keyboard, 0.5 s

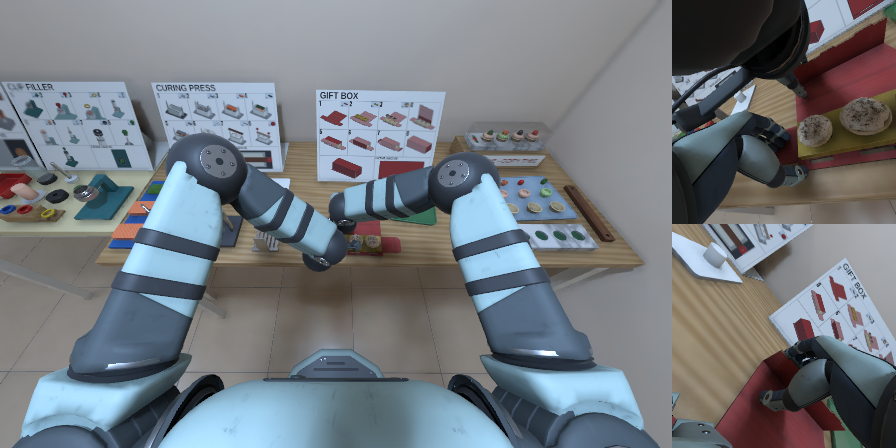R 0 577 466, -1 96 29, -2 -29 96, 45, tips 13 11 105, 18 69 105, 3 69 105, -11 68 102. L -31 589 340, 20 97 14, 42 4 -91, 40, tips 12 -13 104, 18 -65 105, 3 -65 105, -11 -66 102. Base. Head 0 54. Camera 605, 0 81 58, 100 0 0

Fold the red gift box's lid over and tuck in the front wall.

R> a1 f3 s23 k19 l1 x38 thumb 2 24 -6 index 0 -12 -2 middle 0 -7 -1 ring 0 -2 0 L> z3 ring 0 0 1
